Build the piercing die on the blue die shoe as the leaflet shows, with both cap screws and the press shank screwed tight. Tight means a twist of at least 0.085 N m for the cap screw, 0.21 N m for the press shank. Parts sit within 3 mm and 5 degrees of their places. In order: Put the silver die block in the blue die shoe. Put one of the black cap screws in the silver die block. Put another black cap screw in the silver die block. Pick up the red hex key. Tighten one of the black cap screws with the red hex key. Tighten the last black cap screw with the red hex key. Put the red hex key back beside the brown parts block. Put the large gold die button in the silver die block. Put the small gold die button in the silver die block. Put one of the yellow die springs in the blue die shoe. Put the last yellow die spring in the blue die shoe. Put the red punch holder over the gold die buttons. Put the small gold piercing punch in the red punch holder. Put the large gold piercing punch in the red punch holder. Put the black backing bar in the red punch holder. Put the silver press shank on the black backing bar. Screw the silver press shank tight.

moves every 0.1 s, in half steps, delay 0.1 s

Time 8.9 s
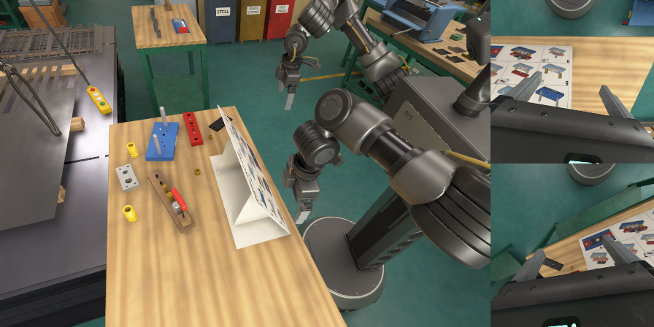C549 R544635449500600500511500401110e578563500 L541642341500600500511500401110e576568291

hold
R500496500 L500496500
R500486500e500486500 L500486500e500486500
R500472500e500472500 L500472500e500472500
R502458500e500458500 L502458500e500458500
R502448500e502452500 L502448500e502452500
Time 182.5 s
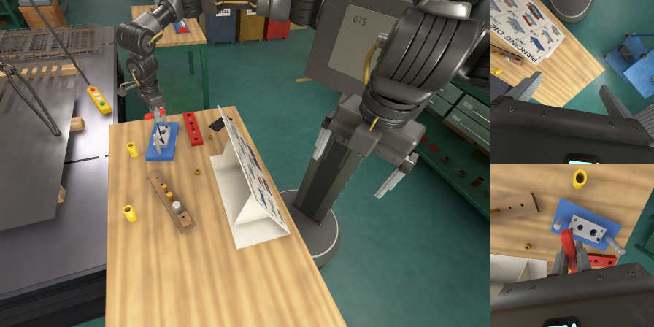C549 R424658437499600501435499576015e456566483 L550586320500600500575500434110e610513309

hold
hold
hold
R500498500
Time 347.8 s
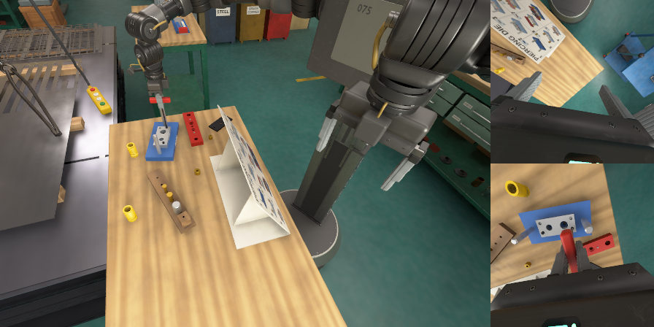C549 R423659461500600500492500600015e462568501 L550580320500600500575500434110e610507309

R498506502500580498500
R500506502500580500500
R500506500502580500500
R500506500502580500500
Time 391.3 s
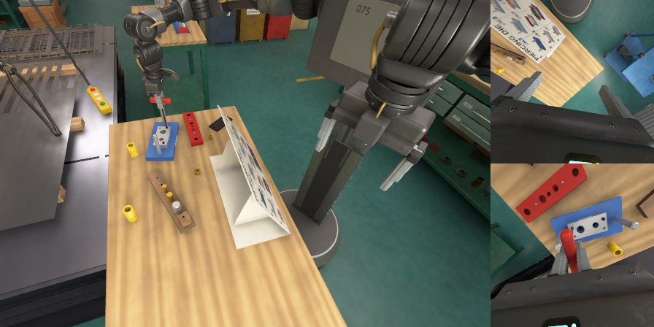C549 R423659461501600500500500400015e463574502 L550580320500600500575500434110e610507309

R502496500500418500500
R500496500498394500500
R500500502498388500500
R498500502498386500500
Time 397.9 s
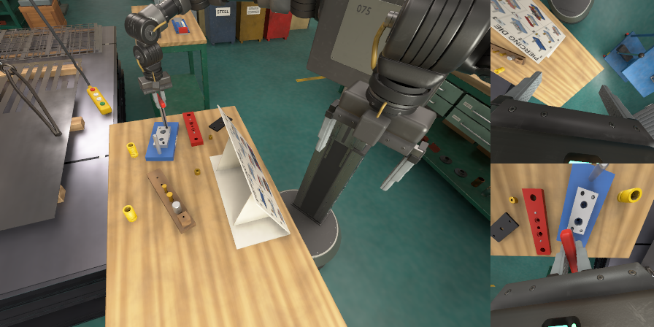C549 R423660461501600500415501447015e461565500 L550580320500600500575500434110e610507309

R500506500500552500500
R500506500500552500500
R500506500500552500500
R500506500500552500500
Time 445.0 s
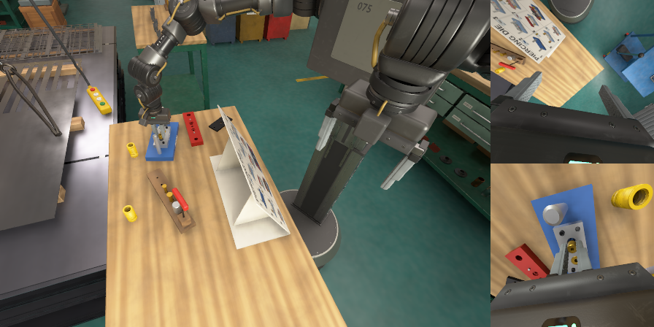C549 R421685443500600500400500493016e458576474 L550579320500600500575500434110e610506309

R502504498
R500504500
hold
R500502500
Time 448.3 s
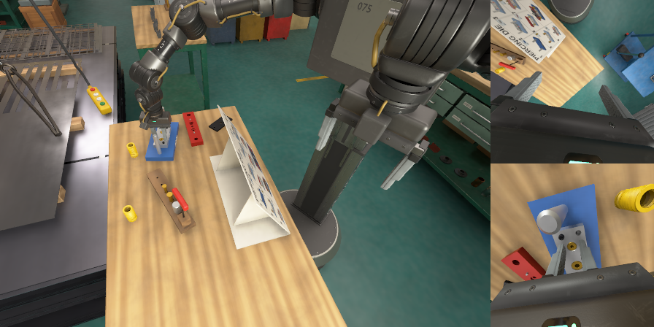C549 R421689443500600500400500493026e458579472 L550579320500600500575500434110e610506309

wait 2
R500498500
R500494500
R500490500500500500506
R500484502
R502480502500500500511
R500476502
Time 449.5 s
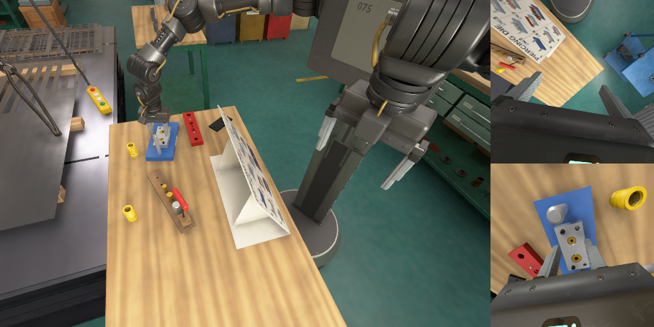C549 R421682443500600500400500493046e457574475 L550579320500600500575500434110e610506309

hold
R502498500
hold
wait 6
R493492497498500500504
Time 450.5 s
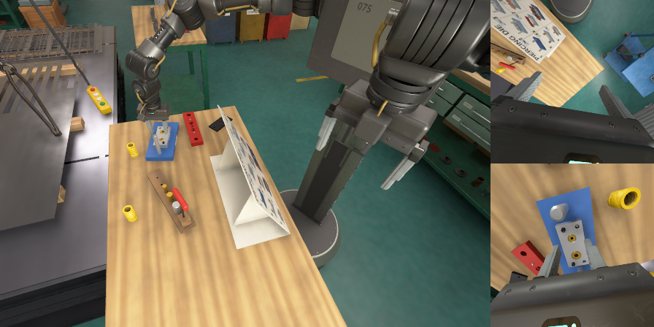C549 R421680443500600500400500493046e457573476 L550579320500600500575500434110e610506309

R483482495
R470468491
R464464488
R456474481
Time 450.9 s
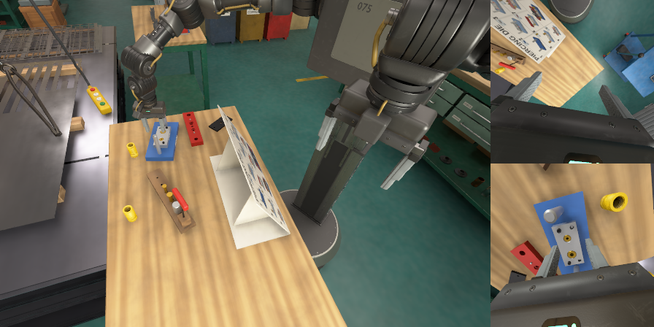C549 R417676442500600499400500493050e457571475 L550579321500600500575500434110e610506309

R449488474
R455498475
R466500479500500500503
R482498491
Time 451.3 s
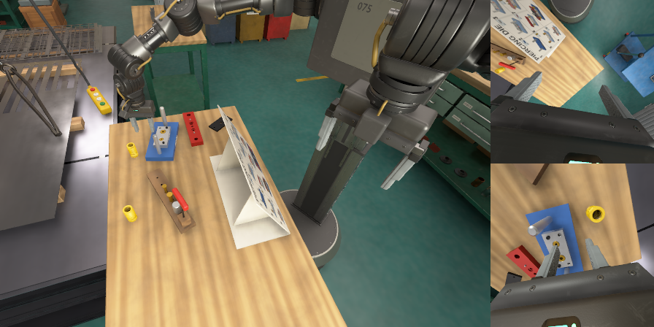C549 R409674437500600499400500493050e457572463 L550580320500600500575500434110e610506309

R493498495500500500500
R500498502500500500495
hold
hold
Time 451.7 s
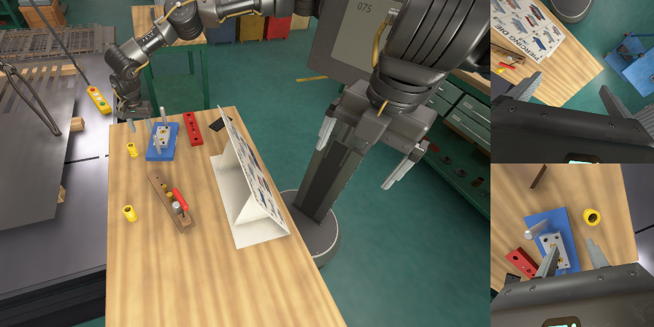C549 R407673437501600499400500493048e457574459 L550579321500600500575500434110e610506309

R500500498
hold
hold
hold
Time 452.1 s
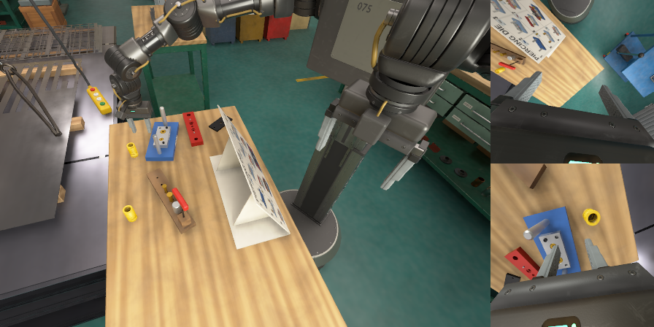C549 R407673436500600499400500493048e457574459 L550580320500600500575500434110e610506309

R500500502
R501500506 B500500502
R501494508 L504494497 B500500504
R500494512500502500500 L508494497500498500500 B500500508
R500496514 L513496494 B500500511
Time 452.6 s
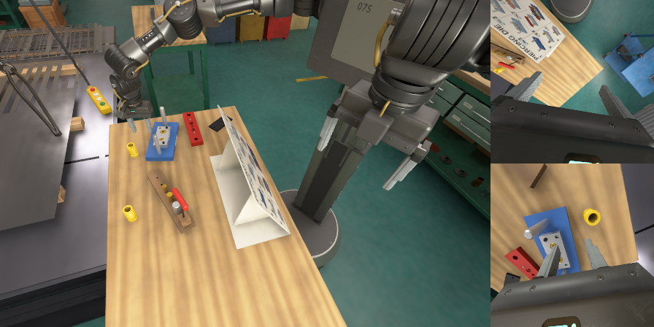C549 R407673436501600499400500492048e457573459 L551579320500600500575500434110e610506309

R501500520500504500500 L517500493500496500500 B500500515
R502498526 L517502491 B500500517
R502498534500506500500 L513500494500496500500 B500500519
R499498545500506500500 L510500496 B500500521
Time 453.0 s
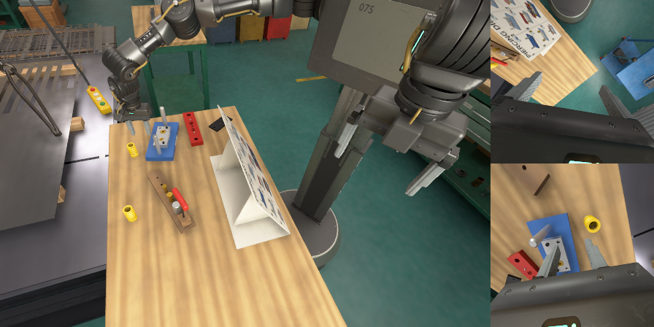C549 R407673432500600499400500490048e456573457 L559579316500600500579500439110e618506308

R499500555500508500500 L508498499500498500500 B500500522
R498500561500508500500 L508500499 B500500523
R500500563500510500500 L508500499500498500500 B500500524
R501500565500510500500 L506500499 B500500525
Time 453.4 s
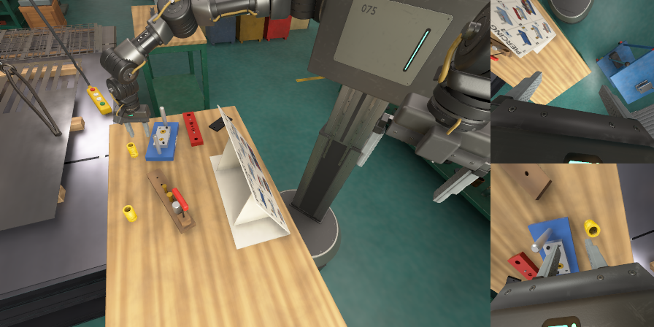C549 R407673429500600499401500489048e454571456 L568579313500600500584500445110e628506308

R499500567500510500500 L504500497 B500500524
R499500569500508500500 B500500523
R500500571500510500500 L498500500 B500500521
R499500569500510500500 L494500503500502500500 B500500519
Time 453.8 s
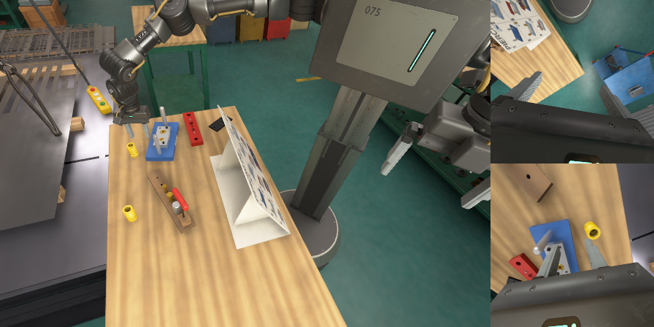C549 R407673428500600499401500489048e452570457 L577579310500600500588500452110e637506309

R497498565500510500500 L492500503 B500500517
R497498557500508500500 L490500504500502500500 B500500515
R498500551500506500500 L490500504500502500500 B500500512
R501500544500506500500 L488500502 B500500509
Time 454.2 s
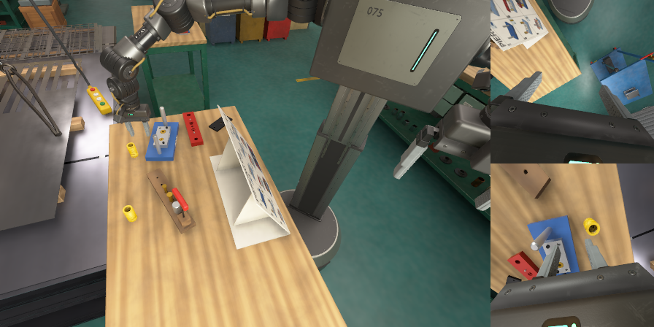C549 R407673431500600499400500490048e451568459 L582579309500600500589500455110e642506311

R500500538 L488498502500504500500 B500500505
R499500531500504500500 L487498504
R500500524500504500500 L487500504500504500500
R501500518 L488500504
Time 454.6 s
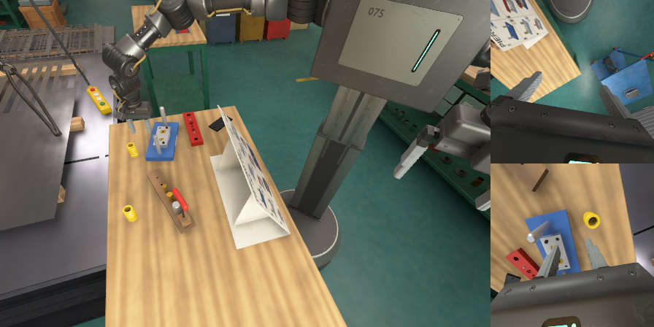C549 R407673435500600499400500492048e451568462 L581579309500600500589500454110e642506312

R500504512 L492506501
hold
hold
hold
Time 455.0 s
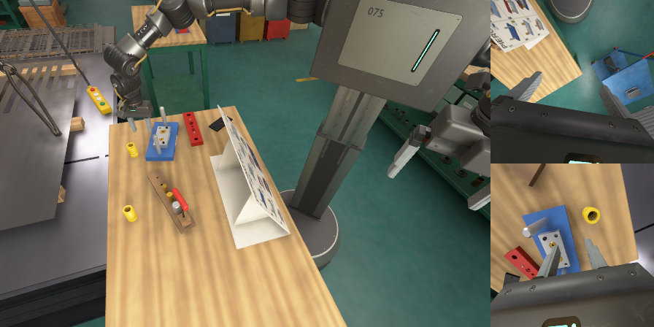C549 R407673437500600499400500493048e451568464 L579580310500600501589500453110e640506312

hold
hold
R500498500
Re501502504 L500506500e500506500
Re499506508 L500516500e500516500
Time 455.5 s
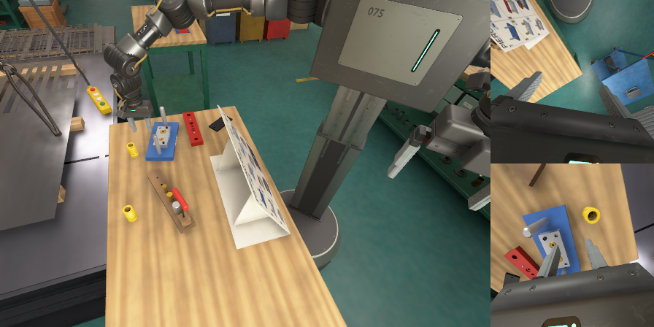C549 R407673437500600499400500493048e451568464 L579580310500600500589500453110e640506312

Re500512512 L502528500e500528500
Re500514514 L502532500e500534500
Re501518516 L500534500e500536500
Re500518514 L500534500e500534500
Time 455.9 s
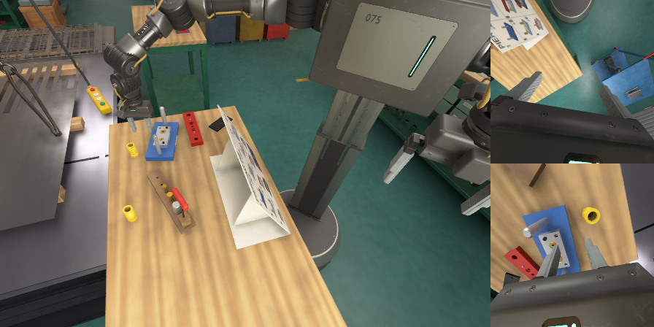C549 R407673437500600499400500493048e451570466 L580584310500600500589500453110e640511312

Re500516512 L500530500e500528500
R500500500e499512506 L502520500e500520500
hold
hold
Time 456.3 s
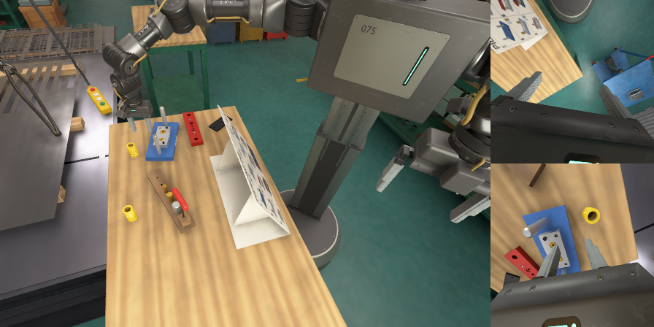C549 R407673437500600499400500493048e451573468 L579590310500600500589500453110e640516312

L500500500
hold
hold
R500500498
R493502493
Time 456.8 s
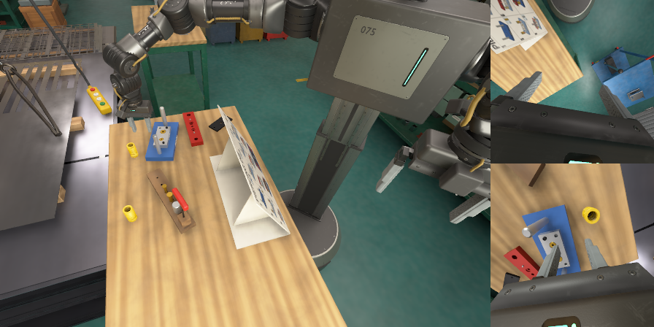C549 R407673437500600499400500493048e451573468 L579590310500600500589500454110e640517312

R486506486
R472512478
R465516471
R460516468502500500500
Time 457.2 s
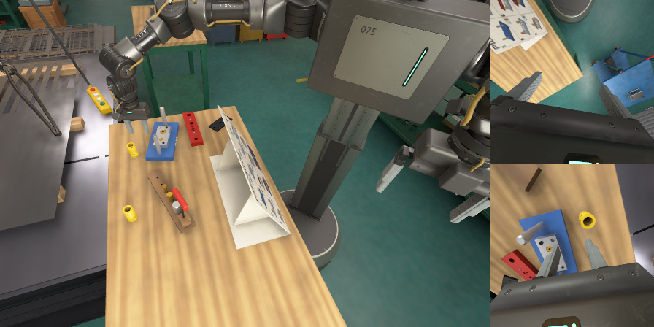C549 R403675435500600499400500493048e451574463 L580590310500600500589500454110e640517312

R460518466
R465520469
R472524476
R483526485
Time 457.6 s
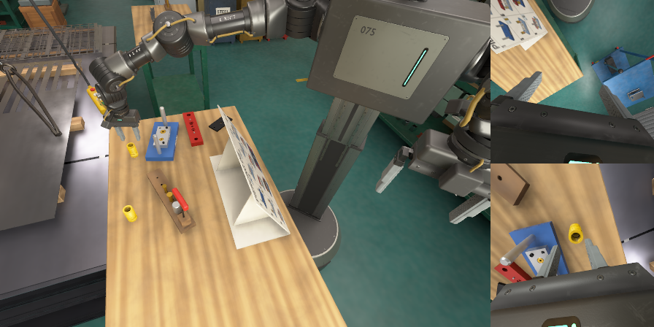C549 R396679428501600500400501493048e451582445 L579590309500600500589500453110e640517312

R493524493
R500516500500500502500
hold
hold
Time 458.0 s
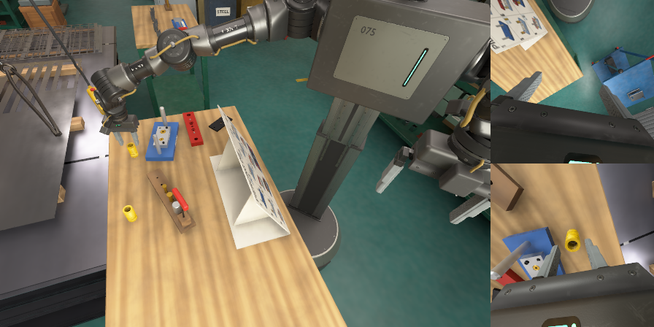C549 R395683427500600500400500493048e454589436 L579590309500600500589500453110e640517312

hold
R500500500
hold
hold
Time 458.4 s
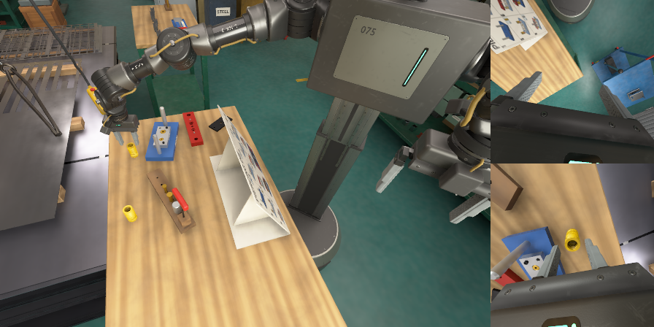C549 R395683427500600500400500493048e454589437 L579590309500600500589500454110e640517312

hold
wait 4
R500504500 L500504500
R500516500e498514502 L500516502e500516500
R500532500e498530502 L500532502e500532502
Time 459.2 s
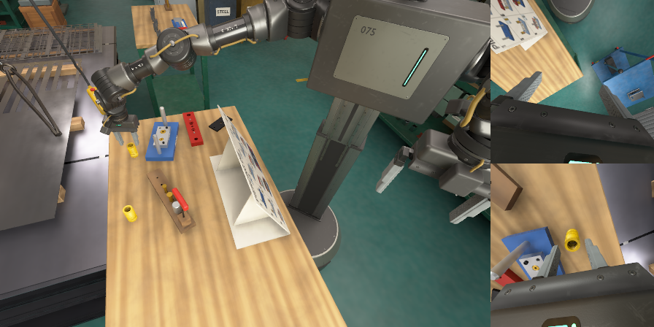C549 R395683427500600500400500493048e454589436 L579590309500600500589500454110e640517312

R500540500e497540505 L502542500e500544502
R500538498e500538500 L500538498e500540502
R500524500 L500524498
hold
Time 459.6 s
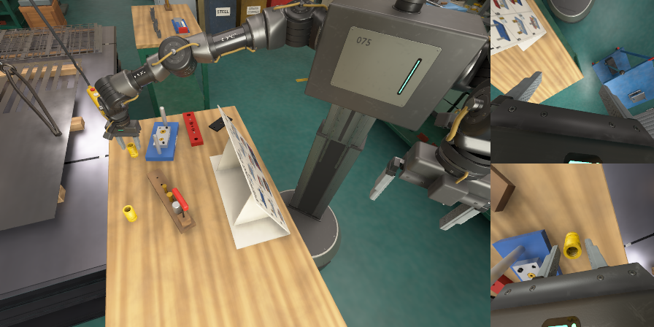C549 R395690427500600500400500493048e454596437 L579597310500600501589500454110e640524312

L502500502
hold
hold
R500500498
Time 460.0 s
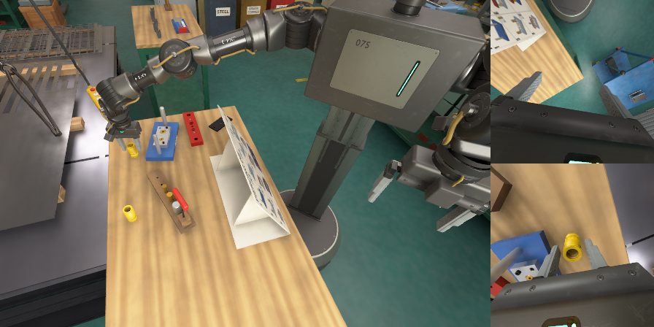C549 R395691427500600500400500493048e454597437 L580598310500600500589500453110e640525312

hold
hold
hold
hold
